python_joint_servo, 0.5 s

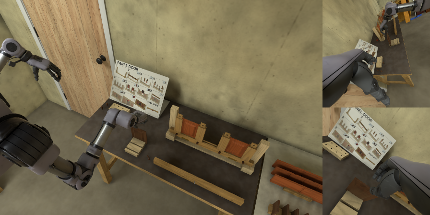R joints 6 1 107 2 -71 -2, 521 -267 189, 8 0 -100, 100 5 8, 23, tips 14 28 124, 22 65 125, 5 65 125, -11 40 66, -27 37 59. L joints 22 41 107 -107 96 143, 440 260 374, 0 1 -100, -50 87 1, 96, tips 15 12 123, 26 -105 124, 5 -106 125, -16 -106 122, -40 -102 103. Torso joints 730. Base. Camera -71 -694 1141, 60 29 -74, 46 -89 2
right.servo_j([0.102, 0.010, 1.871, 0.042, -1.245, -0.043])
right.gripper.move(0.023)
right.move_thumb(0.014, 0.028, 0.124)
right.move_index(0.022, 0.065, 0.125)
right.move_middle(0.005, 0.065, 0.125)
right.move_ring(-0.011, 0.040, 0.066)
right.move_little(-0.027, 0.037, 0.059)
left.servo_j([0.376, 0.714, 1.870, -1.868, 1.679, 2.490])
left.gripper.move(0.096)
left.move_thumb(0.015, 0.012, 0.123)
left.move_index(0.026, -0.105, 0.124)
left.move_middle(0.005, -0.106, 0.125)
left.move_ring(-0.016, -0.106, 0.122)
left.move_little(-0.040, -0.102, 0.103)
torso.move(0.730)
base.move(0.000, 0.000, 0.000)

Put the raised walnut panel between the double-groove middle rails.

right.servo_j([0.091, -0.015, 1.861, 0.020, -1.224, -0.051])
right.move_thumb(0.015, 0.028, 0.124)
right.move_index(0.023, 0.065, 0.125)
right.move_little(-0.028, 0.037, 0.059)
left.servo_j([0.375, 0.714, 1.870, -1.867, 1.678, 2.490])
